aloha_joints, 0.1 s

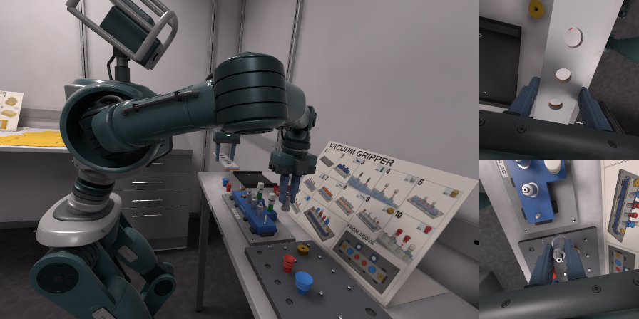R joints 115 50 -113 103 -75 84 -42, 455 -242 119, 0 0 -100, 100 3 0, 17. L joints 98 55 -91 118 -83 93 -27, 396 215 104, -1 0 -100, -100 -1 1, 56. Torso joints 369. Base. Camera 149 -727 345, 31 92 -24, 95 -29 10
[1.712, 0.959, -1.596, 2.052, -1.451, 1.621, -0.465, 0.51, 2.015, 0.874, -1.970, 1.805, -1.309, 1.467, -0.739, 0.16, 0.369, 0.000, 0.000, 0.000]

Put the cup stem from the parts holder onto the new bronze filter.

[1.714, 0.959, -1.594, 2.052, -1.449, 1.622, -0.465, 0.45, 1.994, 0.757, -1.931, 1.835, -1.287, 1.438, -0.596, 0.08, 0.369, 0.000, 0.000, 0.000]
